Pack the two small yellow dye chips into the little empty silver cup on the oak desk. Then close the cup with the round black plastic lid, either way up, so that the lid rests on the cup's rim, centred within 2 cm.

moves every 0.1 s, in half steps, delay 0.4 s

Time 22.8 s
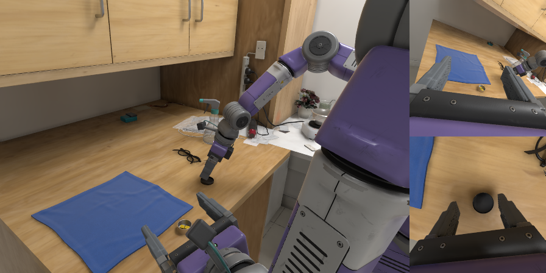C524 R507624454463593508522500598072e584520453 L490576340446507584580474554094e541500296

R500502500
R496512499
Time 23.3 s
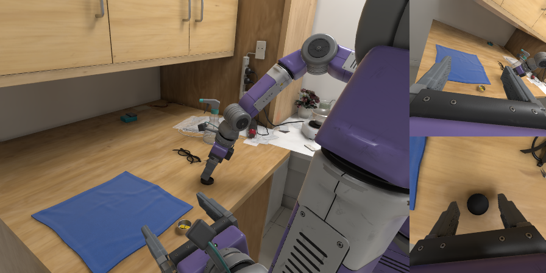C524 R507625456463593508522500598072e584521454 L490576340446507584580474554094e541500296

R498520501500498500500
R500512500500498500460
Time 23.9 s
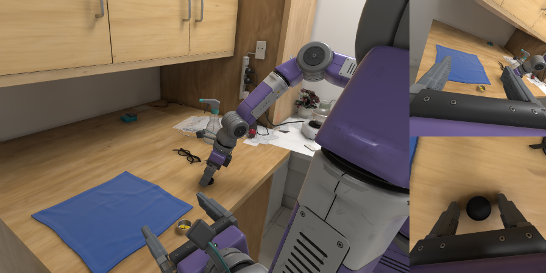C524 R506631455463593508521500598072e582526453 L490576340446507584580474554094e541500296

R500500500500500500460
R500500500500500500490
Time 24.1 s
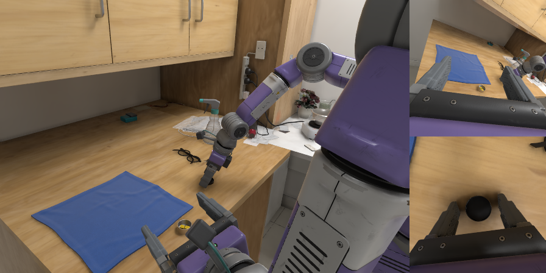C524 R506632455463593508521500598067e582526453 L490576340446507584580474554094e541500296

R500500500500500500490
R500500500500500500490
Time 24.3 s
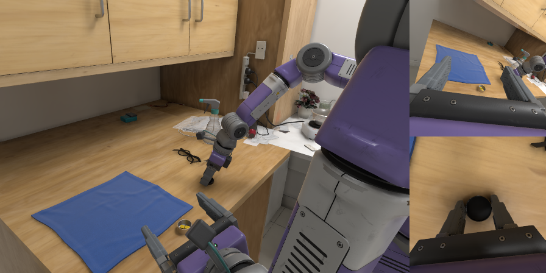C524 R506632455463593508521500598048e582527453 L490576340446507584580474554094e541500296

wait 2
R499482498
R499462492
R495444472
R494438454
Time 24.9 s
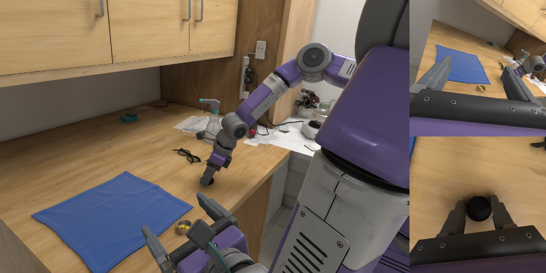C524 R506632455463593508521500598047e582527453 L490576340446507584580474554094e541500296

R491444432
R488456418
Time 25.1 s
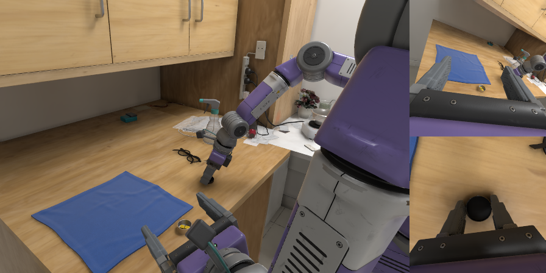C524 R506629455463593508521500598047e582526453 L490576340446507584580474554094e541500296

R486470410
R485480406e475480436
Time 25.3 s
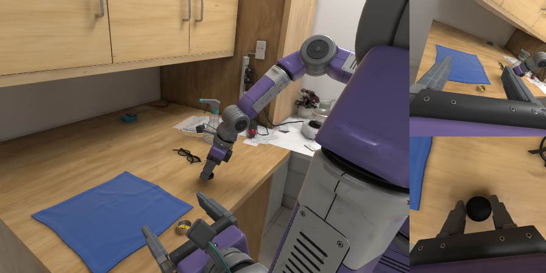C524 R505622450463593508521500598047e583519451 L490576340446507584580474554094e541500296

R485490402
R485498402
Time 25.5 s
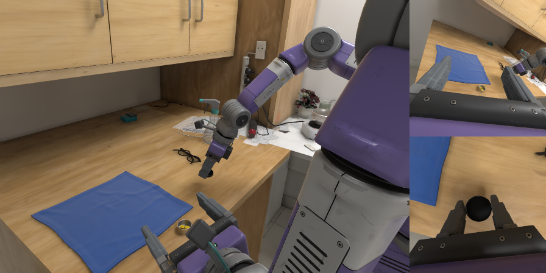C524 R504617443463593508521500598047e583516449 L490576340446507584580474554094e541500296

R486508404
R485514406
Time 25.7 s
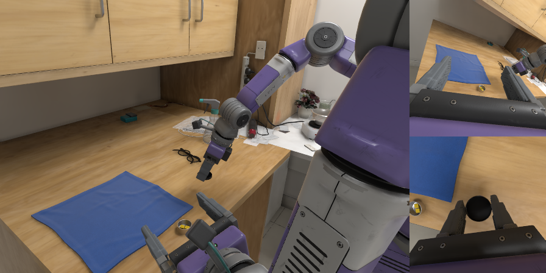C524 R502615434463593508521500598047e581513443 L490576340446507584580474554094e541500296

R486520410
R488526418
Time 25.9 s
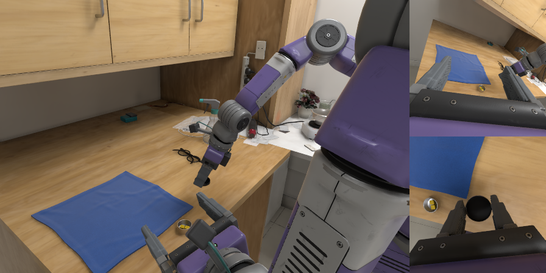C524 R500614420463593508521500598047e577512432 L490576340446507584580474554094e541500296

R492528435500500500500
R494524456
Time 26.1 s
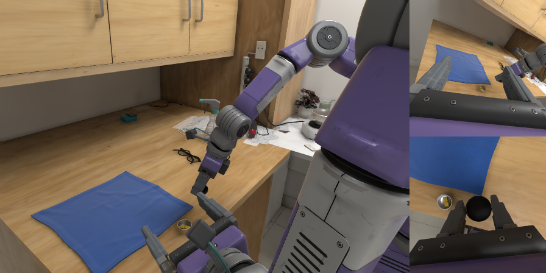C524 R498615410464593508521500598047e574513426 L490576340446507584580474554094e541500296

R495514478
hold
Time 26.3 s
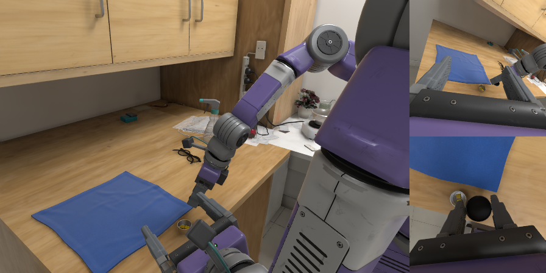C524 R497617403464593508521500598047e572514423 L490576340446507584580474554094e541500296

hold
hold
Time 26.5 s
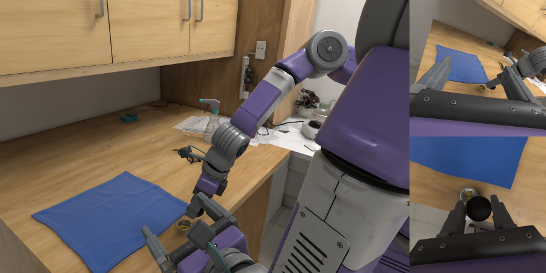C524 R496620397464593508521500598047e570517417 L490576340446507584580474554094e541500296

R489504499
R476508497
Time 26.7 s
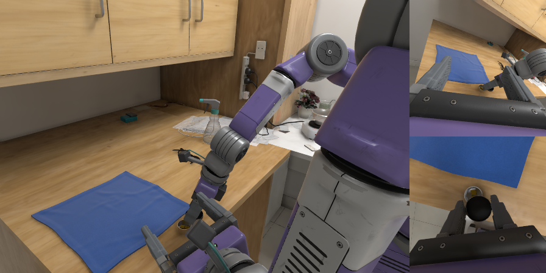C524 R496621395464593508521500598047e569519415 L490576340446507584580474554094e541500296

R473512496
R475516495
R482518497
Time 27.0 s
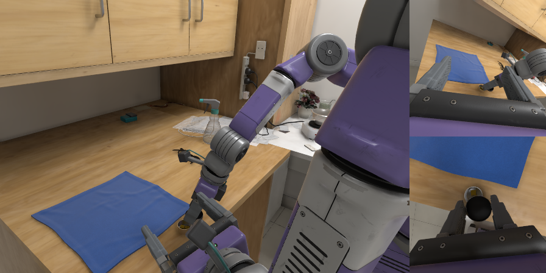C524 R496621395463593508521500598047e569520415 L490576340446507584580474554094e541500296

R489518499
R496514501
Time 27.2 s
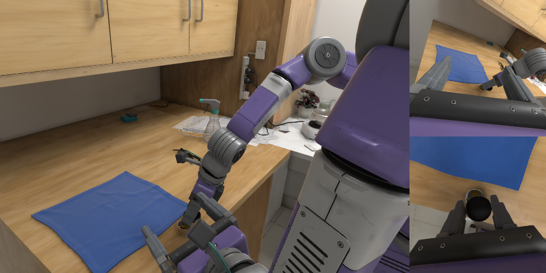C524 R493622395464593508521500598047e569522415 L490576340446507584580474554094e541500296

R498510501500500500525
R500506500
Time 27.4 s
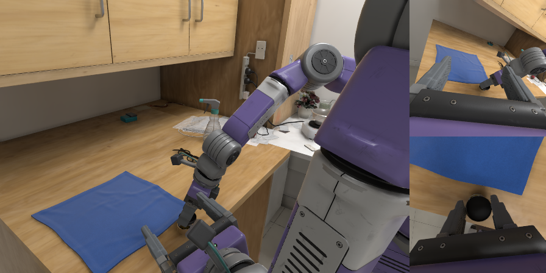C524 R490624394464593508521500598047e567527414 L490576340446507584580474554094e541500296

hold
hold
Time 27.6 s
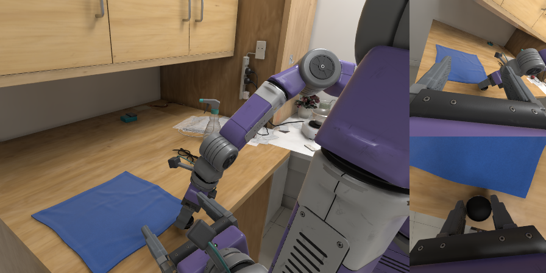C524 R490626394464593508521500598047e567528414 L490576340446507584580474554094e541500296

hold
hold
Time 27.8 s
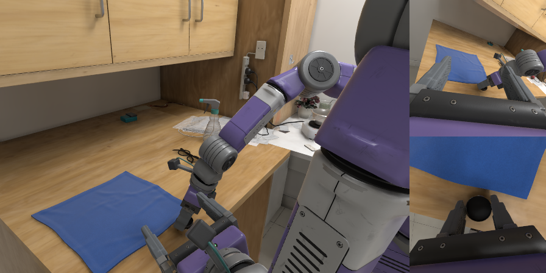C524 R489627394464593508521500598047e567529414 L490576340446507584580474554094e541500296

hold
hold
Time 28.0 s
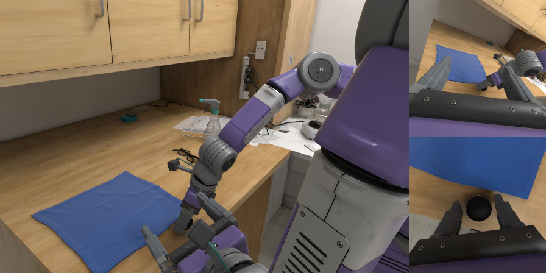C524 R489627394464593508521500598068e567529414 L490576340446507584580474554094e541500296

R502482499
R504460499500500500522
R510432497
R518416496
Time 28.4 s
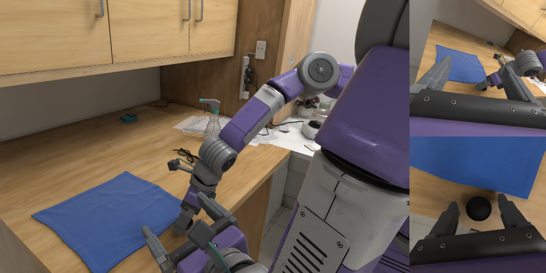C524 R489627394464593508521500598072e567529414 L490576340446507584580474554094e541500296

R527410493
R537416492
